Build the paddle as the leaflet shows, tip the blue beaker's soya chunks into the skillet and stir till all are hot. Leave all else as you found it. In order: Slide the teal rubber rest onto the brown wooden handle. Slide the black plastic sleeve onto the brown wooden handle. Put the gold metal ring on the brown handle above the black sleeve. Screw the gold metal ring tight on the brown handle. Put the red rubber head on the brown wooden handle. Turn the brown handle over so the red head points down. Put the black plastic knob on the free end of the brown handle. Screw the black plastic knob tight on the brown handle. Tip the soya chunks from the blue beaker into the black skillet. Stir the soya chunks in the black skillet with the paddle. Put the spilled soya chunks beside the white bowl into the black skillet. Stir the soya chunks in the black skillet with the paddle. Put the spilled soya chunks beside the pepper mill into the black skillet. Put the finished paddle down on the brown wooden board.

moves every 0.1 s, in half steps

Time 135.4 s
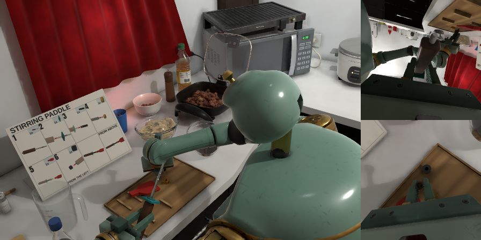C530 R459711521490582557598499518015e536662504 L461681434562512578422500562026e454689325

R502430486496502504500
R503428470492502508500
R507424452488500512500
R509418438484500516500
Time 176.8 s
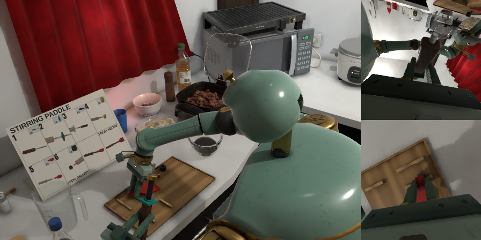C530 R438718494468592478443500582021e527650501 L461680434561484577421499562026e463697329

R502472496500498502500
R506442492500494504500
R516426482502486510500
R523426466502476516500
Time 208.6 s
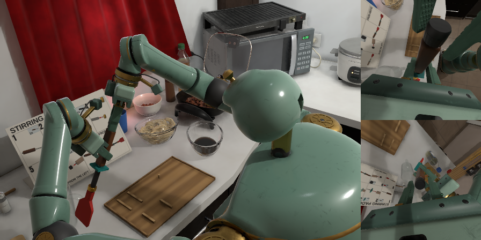C530 R441622456460589480519486403037e516618491 L434643455524586545570517430026e426632368

R502500498542410523500 L502498498
R502498498544410523500e484526482
R502500500544408521500
R500500500544408521500e492514488
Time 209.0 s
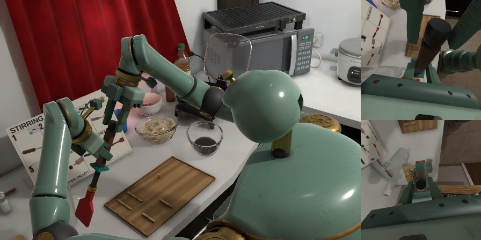C530 R441622456459589480581525447037e513623487 L434643455524586545570516430026e426633368

R500500500542408521500e498504496
R502500498542408521500e500504498
R502498498542408523500e502502502
R502498498542408523500e500496502
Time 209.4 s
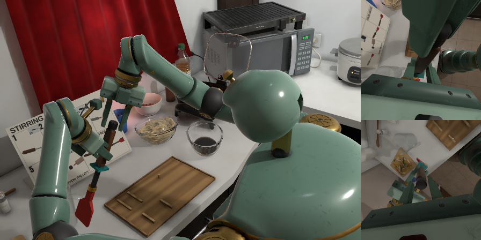C530 R441622456459589480587545520037e512624487 L434643455524586545570516430026e426633368

R502498500542408523500e502496504
R502498500544408523500e502500502
R502500500544408523500e500502500
R502500498542408521500e498500498
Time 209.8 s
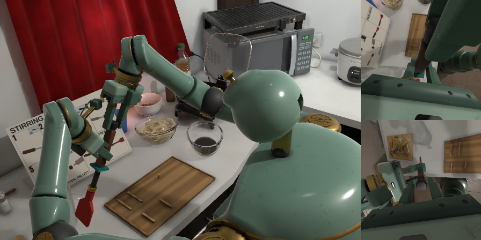C530 R441622456459589480550540576037e512624487 L434643455524586545570516430026e426632368

R500498498542408521500e502502500
R500498500542408523500e500502500
R502498500542408523500e500504500
R502500500542408521500e500500500
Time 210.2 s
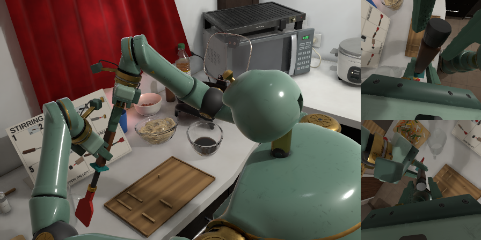C530 R441622456459589480474510596037e512624487 L434643455524586545570516430026e426632368

R502500498542408521500e500498500
R502498498542408523500
R502498500542408523500
R502500500540414521463
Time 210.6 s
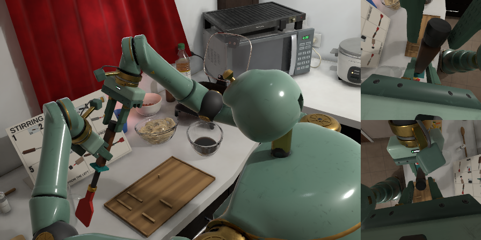C530 R441622456459589480420476555037e511626485 L434643455524586545570516430026e426632368

R500500500528444514500
R500500498512476506500
hold
R502498500500498500500
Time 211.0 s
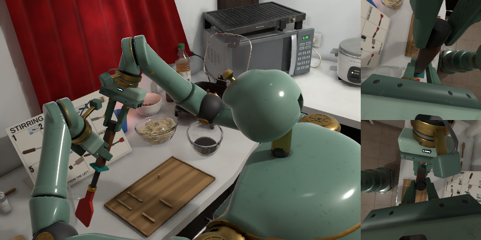C530 R441622455459589480413468537025e510627484 L434643455524586545570516430026e426632368

R502498500
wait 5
R502498500
hold
hold
R502498500484538490500
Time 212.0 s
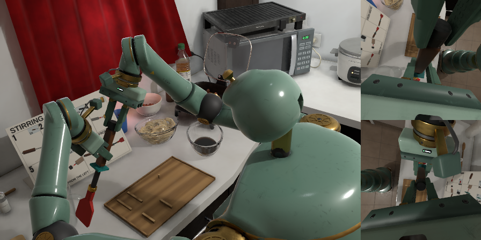C530 R441622456459589480413468537024e510627484 L434643455524586545570516430026e426632368

R502498500466578481500
R502498500458592479500
R504498500458592479500
R504496498458592479500
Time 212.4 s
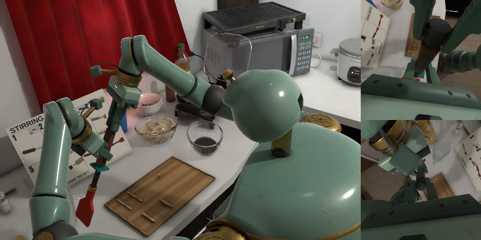C530 R441622456459589480450497587024e513623488 L434643455524586545570516430026e426632368

R502496498458592477500e512476512
R502498498456592477500
R502498498456592477500
R504496498458592477500
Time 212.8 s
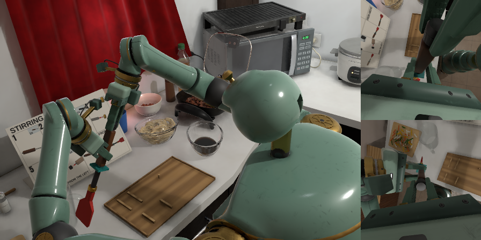C530 R441622456459589480519530593024e516618491 L434643455525586545570516430026e426633368

R504496496458592477500
R504496496456592479500
R504498496456590479500
R504496496456590477500
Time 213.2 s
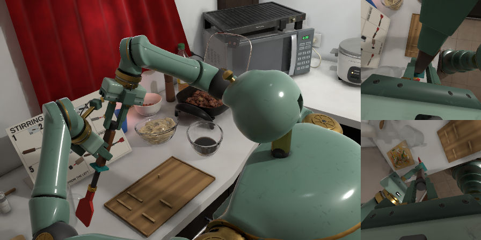C530 R441622456459589481581546537024e520612494 L434643455525586545570517430026e426633368

R504496496456590477500
R502496494456592477500
R502496496456592479500
R502496496456592479500
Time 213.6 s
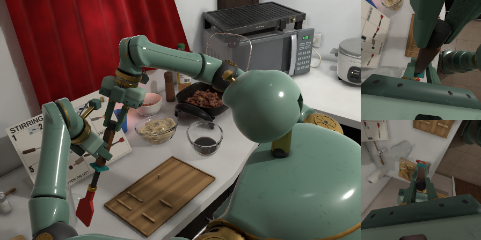C530 R441622456459589481589535471024e523606494 L434643455525586545570516430026e426633368

R504496496456590479500
R502496496456590477500
R502496496456592477500
R502496496456592479500
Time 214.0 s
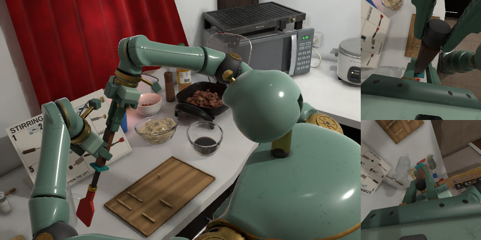C530 R441622456459589481550504413024e526600494 L434643455525586545570516430026e426633368

R502496496456590479500
R502496496456590479500
R502496496454590479500
R502496496454590479500
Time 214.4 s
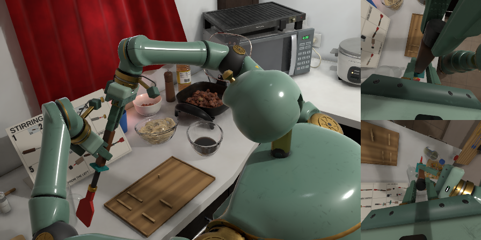C530 R441622456459589481473468409024e529594493 L434643455525586545570516430026e426632368

R502496496456592479500
R502496496456592479500
R502496496454590479500e506488496
R502496496454590479500e502498500
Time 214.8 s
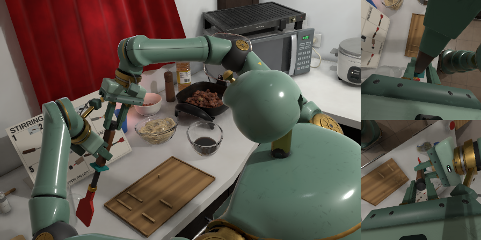C530 R441622456459589481419455462024e531590491 L434643455525586545570516430026e426632368

R502496498458586479515e498506504
R502496498472556486513
R502498498490516496500
R502500500514468508500
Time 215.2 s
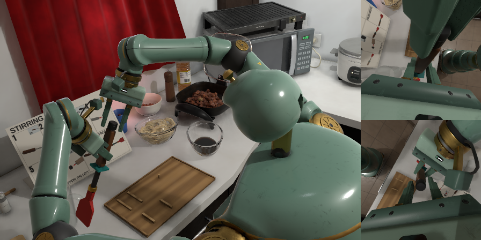C530 R441622456459589480410457494037e531590491 L434643455524586545570516430026e426632368

R500500500534428517500
R500500500542410523500
R502500500542408523500
R502500500542408523500
